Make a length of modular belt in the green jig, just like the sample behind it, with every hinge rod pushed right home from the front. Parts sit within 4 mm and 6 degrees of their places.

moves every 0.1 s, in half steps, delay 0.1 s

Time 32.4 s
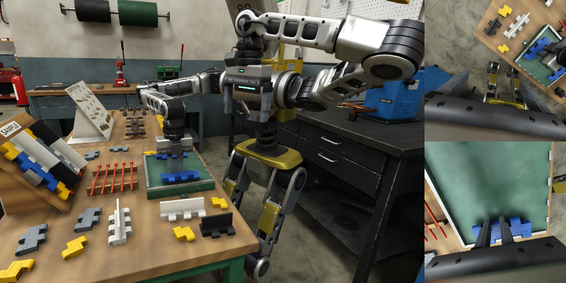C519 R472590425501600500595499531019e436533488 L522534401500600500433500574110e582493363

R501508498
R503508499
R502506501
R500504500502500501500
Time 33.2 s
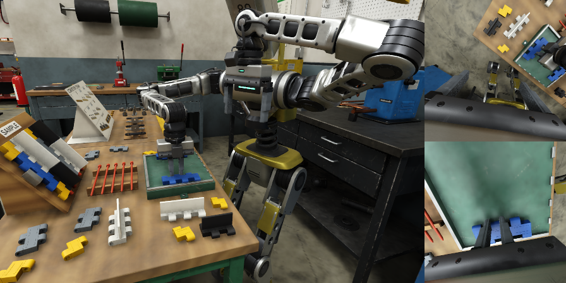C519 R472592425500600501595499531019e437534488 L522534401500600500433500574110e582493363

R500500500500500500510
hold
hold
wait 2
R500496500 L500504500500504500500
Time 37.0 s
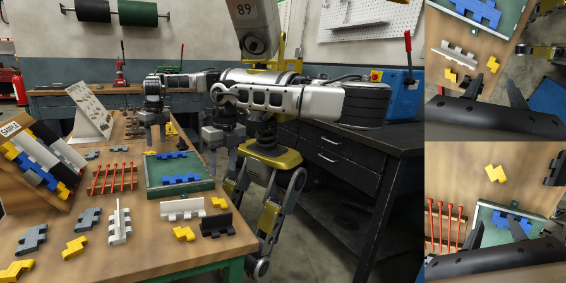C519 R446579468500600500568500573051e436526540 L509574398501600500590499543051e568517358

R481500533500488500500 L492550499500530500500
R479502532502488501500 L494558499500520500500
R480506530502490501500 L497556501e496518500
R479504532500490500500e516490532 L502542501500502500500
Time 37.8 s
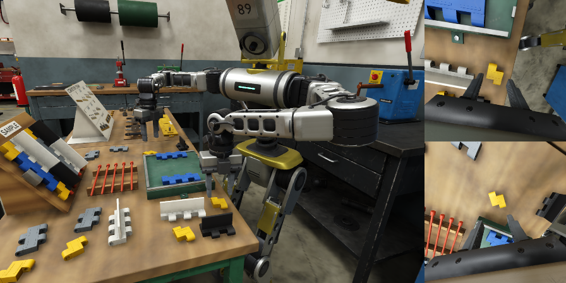C519 R436579484500600500554500584051e444523556 L507592398500600500598500522051e566525359

R487500523500492500500 L500508500
R491500516 L500506500
R493500510500498500500 L500506500
hold
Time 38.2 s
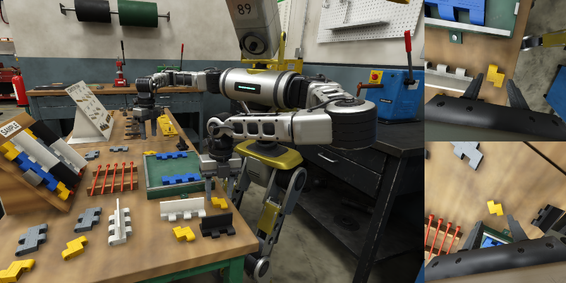C519 R434579488500600500550500587051e446523560 L507594398500600500598500522051e566526359

hold
hold
R500500500 L500502500
L500504500
L502506501
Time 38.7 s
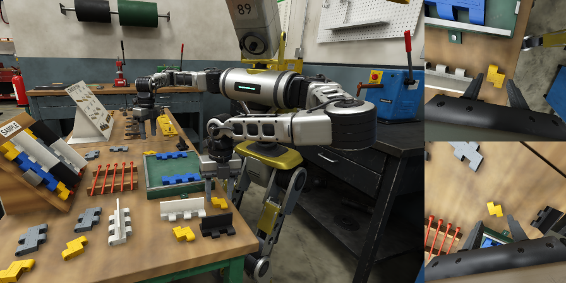C519 R434579488500600500549500587051e446523560 L507595398500600500598500522051e566526359

L502510501
L501512503
L500510500
L500508500
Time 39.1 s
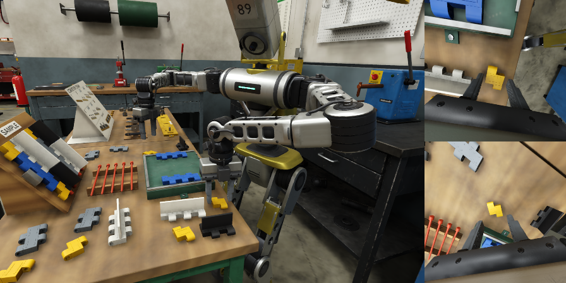C519 R434579488500600500549500587051e446523560 L507597398500600500598500522051e566528359

L500508500
hold
L502502501
hold
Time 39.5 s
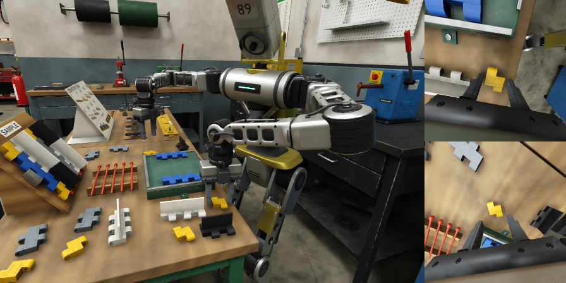C519 R434579488500600500549500587051e446523560 L507598398500600500598500522051e566528359

L500500500
hold
L500500500500500500460
L500500500500500500460
L500500500500500500460
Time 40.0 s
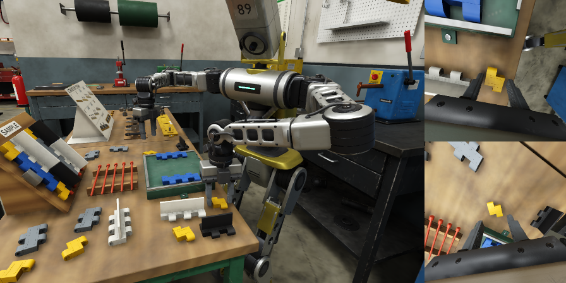C519 R434579488500600500549500587051e446523560 L507598398500600500598500522038e566528359

L500500500500500500490
L500500500500500500490
L500500500500500500490
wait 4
L500488500
L501476498
L499460502
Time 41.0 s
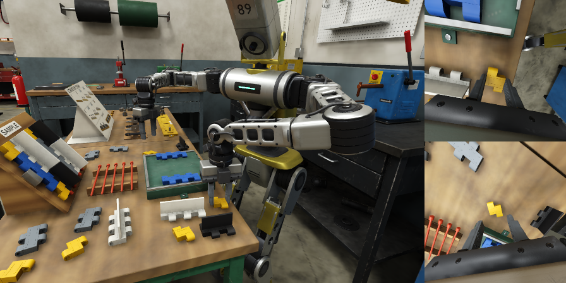C519 R434579488500600500549500587051e446523560 L507597398500600500598500522038e566528359

L498444505
L491430516
L484428530500498500500
L476452557500494500500
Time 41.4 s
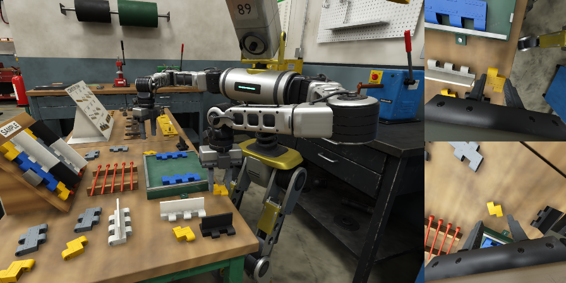C519 R434579488500600500549500587051e446523560 L506583401500600500597500522038e563521359

L469482578500492500500
L464496585500492500500
L466502581501492498500e417496537
L471510568500494500500
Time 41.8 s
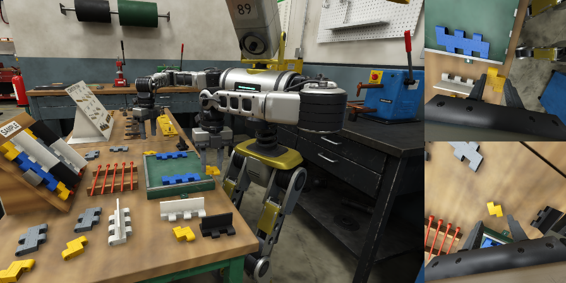C519 R434579488500600500549500587051e446523560 L499579417500600500596500528038e545519366

L479514552502496501500
L489518530
L498522510
L500520500
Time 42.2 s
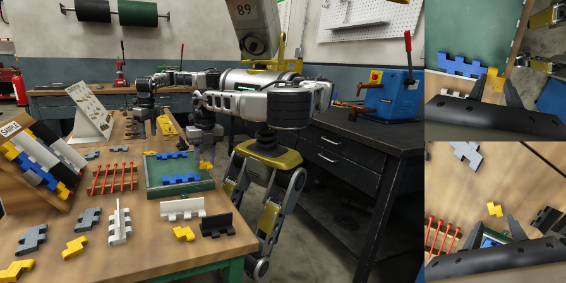C519 R434579488500600500549500587051e446523560 L495582427501600500595499530038e539521370

L499518497
L499514497
L501510498
L501506498
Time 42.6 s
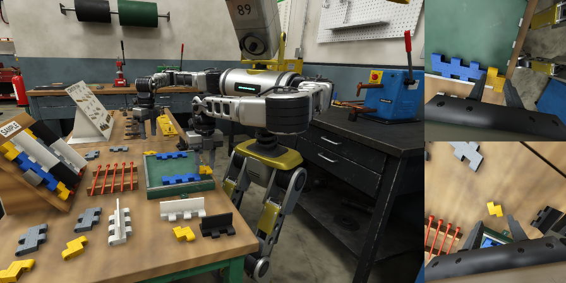C519 R434579488500600500549500587051e446523560 L495586427500600500595499530038e539524370

L500504500
L500502500
hold
hold
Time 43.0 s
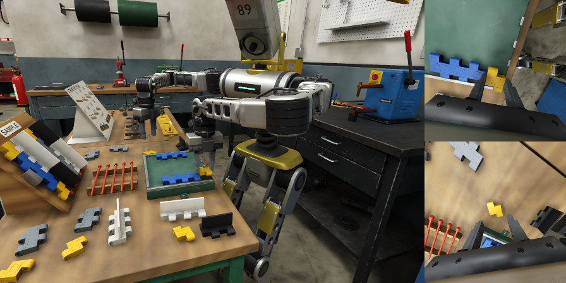C519 R434579488500600500549500587051e446523560 L495587426500600500595500530038e539524370

hold
L501502498498498499500
L499504497
L498504499
L500506500
L501506498
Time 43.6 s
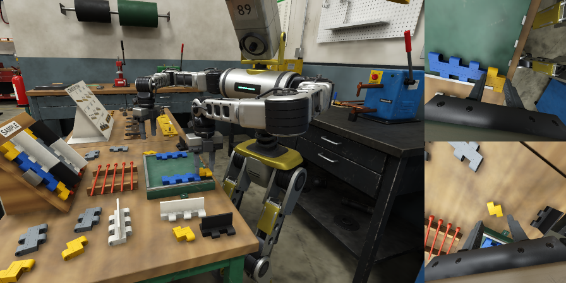C519 R434579488500600500549500587051e446523560 L495588426501600500595499531038e539524370

L501504498
L501504498
L503506499
L502504501
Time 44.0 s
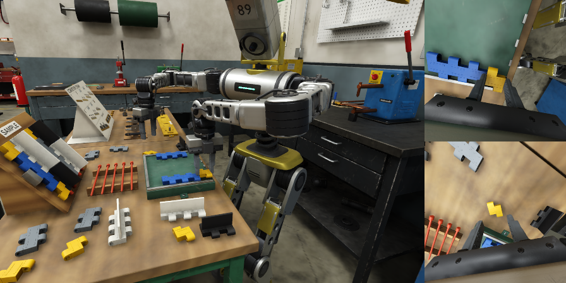C519 R434579488500600500549500587051e446523560 L495589426501600500595499531038e539525370

hold
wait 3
L497500501
hold
hold
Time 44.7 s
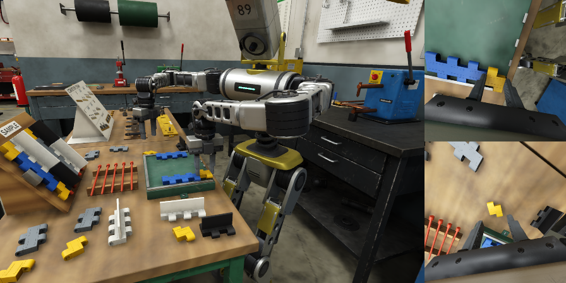C519 R434579488500600500549500587051e446523560 L495589426501600500595499531038e539525370

L499500502
hold
hold
hold
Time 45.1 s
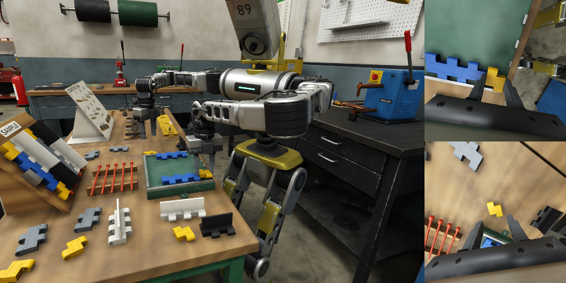C519 R434579488500600500549500587051e446523560 L495589426501600500595499531038e539525370

hold
hold
hold
hold
L499500502
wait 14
L501500498
L502498496
hold
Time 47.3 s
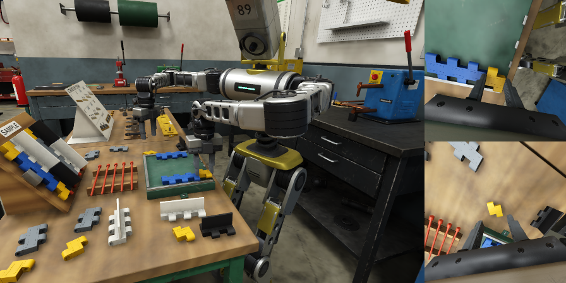C519 R434579488500600500549500587051e446523560 L495589426501600500595499531038e539525370

L501498498
L502498501
hold
L500500500
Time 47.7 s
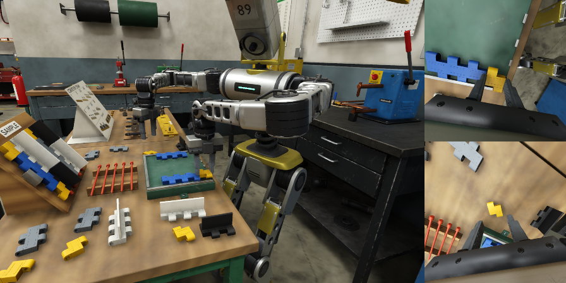C519 R434579488500600500549500587051e446523560 L495589426501600500595499531038e539525370

hold
hold
L497500501
L497502503
hold
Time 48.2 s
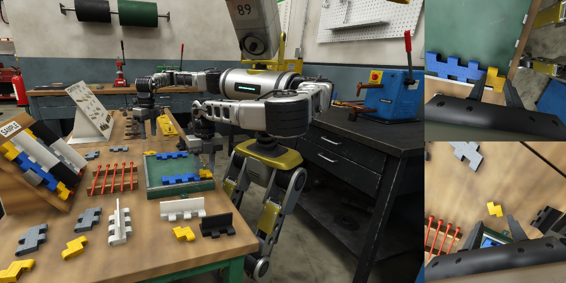C519 R434579488500600500549500587051e446523560 L495589426501600500595499531038e539525370

hold
hold
L500500500500500500514
L500500500500500500508
hold
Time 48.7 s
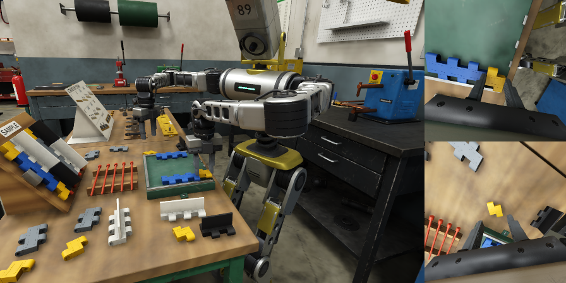C519 R434579488500600500549500587051e446523560 L495589426501600500595499531051e538525370

hold
hold
hold
L500488500
L502474501
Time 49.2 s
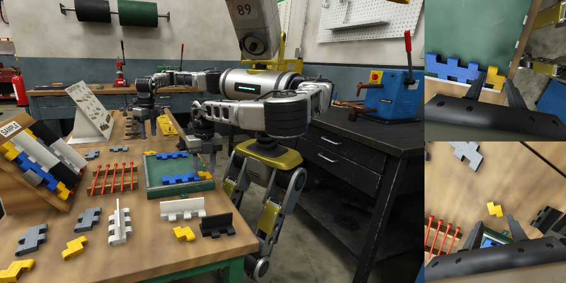C519 R434579488500600500549500587051e446523560 L495588426501600500595499531046e539525370

L502462496500496500500
L503458488500490500500
L505470474500480500500
L506484463500470500500
